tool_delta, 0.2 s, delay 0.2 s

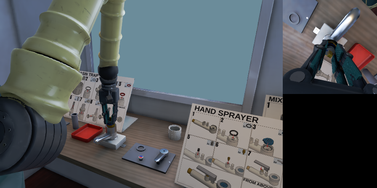R -142 426 844, 0 100 -1, -99 0 13, 22. Base. Camera 556, 0 34 94, 100 -1 0

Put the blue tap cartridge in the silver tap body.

R501500500500500500540 B500500500
